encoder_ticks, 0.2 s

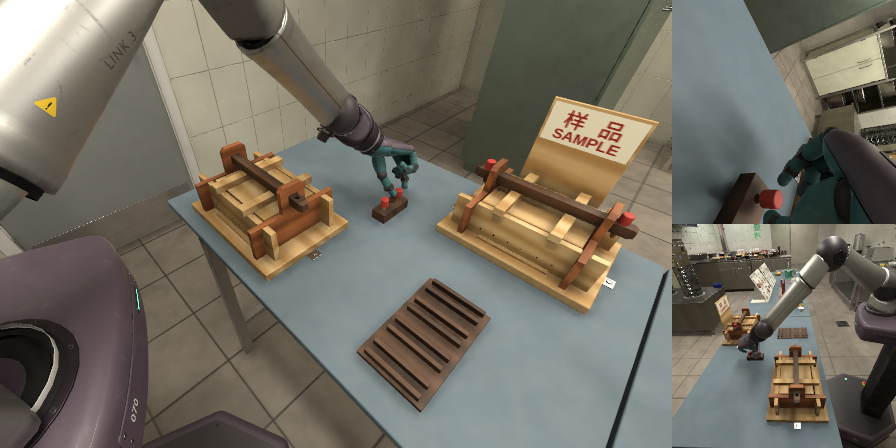R joints -42 64 -9 71 114 -28 -113, 652 306 56, 19 -41 -89, 93 36 3, 14, tips 15 26 124, 16 68 125, 6 43 75, -10 40 66, -22 39 60. Torso joints 704. Base. Camera 269 -184 487, 31 67 -67, 91 -41 0
1572,2780,1949,2858,3340,1732,759,14,15,26,124,16,68,125,6,43,75,-10,40,66,-22,39,60,704,0,0,2048

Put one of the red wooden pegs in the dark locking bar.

1573,2787,1950,2852,3340,1729,761,10,15,28,124,16,64,125,5,43,74,-10,40,67,-21,39,60,705,0,0,2048
